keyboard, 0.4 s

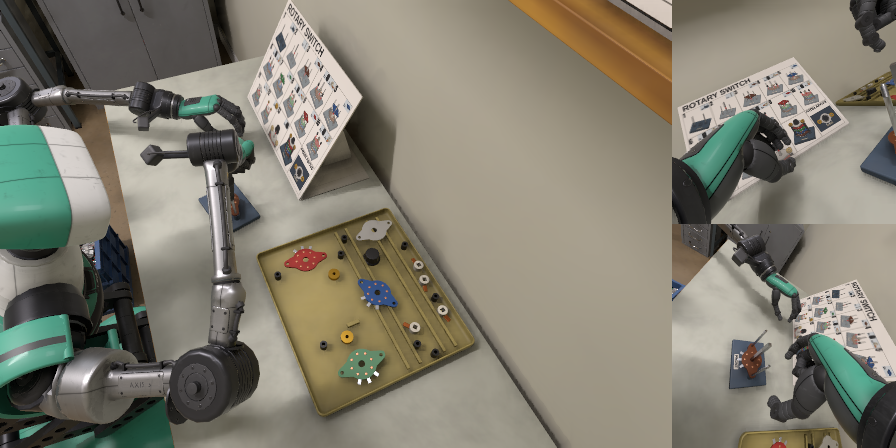R -195 642 552, 0 100 0, -10 0 99, 43, tips 15 7 119, 15 86 120, 6 44 74, -10 40 66, -21 39 60. L -235 728 778, 64 75 -16, -77 63 -14, 20, tips 15 -30 124, 21 -64 125, 4 -65 125, -12 -65 122, -27 -67 109. Base. Camera 806, 2 82 58, 100 -2 0

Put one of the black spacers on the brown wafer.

R> d17 f14 s16 k1 q3 l1
